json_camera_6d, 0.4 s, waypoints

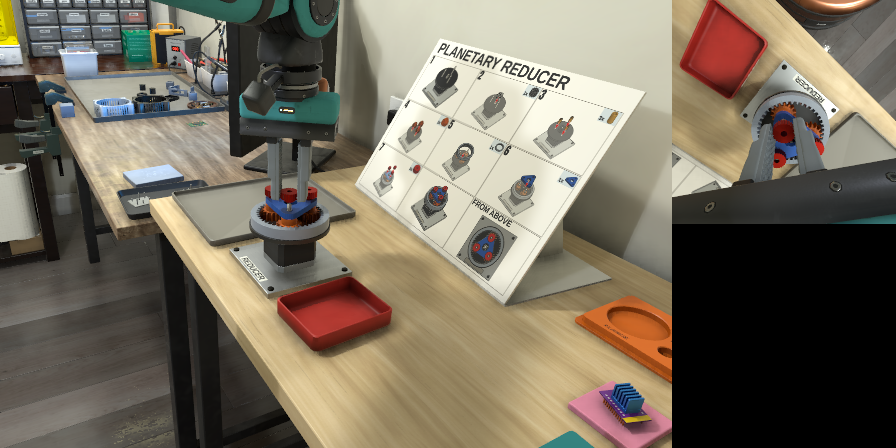R -58 -43 705, -5 90 43, -99 -9 7, 22. Camera 394, 5 -90 -43
{"arm": {"position": [-0.058, -0.043, 0.705], "rotation": [-0.105, 0.427, -0.898, -0.993, -0.089, 0.074], "gripper": 0.022}}

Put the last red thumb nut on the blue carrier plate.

{"arm": {"position": [-0.059, -0.036, 0.708], "rotation": [-0.105, 0.427, -0.898, -0.993, -0.089, 0.074], "gripper": 0.000}}
